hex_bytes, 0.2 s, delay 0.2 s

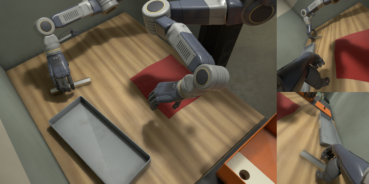R -323 718 576, 0 100 0, 36 0 -93, 50, tips 15 15 124, 21 79 125, 4 79 125, -12 80 122, -28 82 109. L 67 650 414, 0 100 0, 92 0 -39, 45, tips 15 -17 124, 21 -77 125, 4 -77 125, -12 -77 122, -27 -79 109. Base. Camera 1574, -4 81 58, 100 5 0

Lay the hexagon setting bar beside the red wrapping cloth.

80080083D8008008007B3800800800800800800800800800800800800800800800800800800800800800875800800800800800800800800800800800800800800800800800800
